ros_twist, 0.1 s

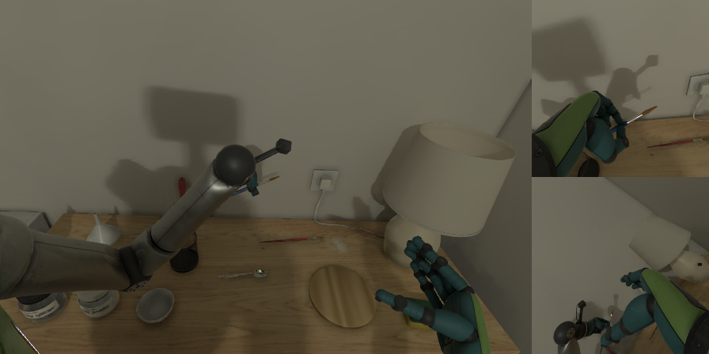R 499 -122 350, -2 98 17, 99 0 14, 96, tips 15 -12 123, 21 106 124, 4 106 125, -13 107 122, -28 104 102. L 564 258 252, 40 -4 -92, -39 -91 -13, 0, tips 18 -36 106, 19 -53 108, 7 -45 62, -10 -42 56, -22 -42 51. Camera 162 -132 662, 63 55 -55, 69 -72 8

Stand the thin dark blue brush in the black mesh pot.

right_twist: {linear: {x: 0.000, y: -0.001, z: 0.000}, angular: {x: 0.00, y: 0.00, z: 0.00}}
right_gripper: {position: 0.096}
right_thumb: {thumb_x: 0.000, thumb_y: 0.000, thumb_z: 0.000}
right_index: {index_x: 0.000, index_y: 0.000, index_z: 0.000}
right_middle: {middle_x: 0.000, middle_y: 0.000, middle_z: 0.000}
right_ring: {ring_x: 0.000, ring_y: 0.000, ring_z: 0.000}
right_little: {little_x: 0.000, little_y: 0.000, little_z: 0.000}
left_twist: {linear: {x: -0.071, y: 0.081, z: 0.107}, angular: {x: -0.28, y: -0.61, z: 0.18}}
left_gripper: {position: 0.000}
left_thumb: {thumb_x: 0.000, thumb_y: 0.000, thumb_z: 0.000}
left_index: {index_x: 0.000, index_y: 0.000, index_z: 0.000}
left_middle: {middle_x: 0.000, middle_y: 0.000, middle_z: 0.000}
left_ring: {ring_x: 0.000, ring_y: 0.000, ring_z: 0.000}
left_little: {little_x: 0.000, little_y: 0.000, little_z: 0.000}
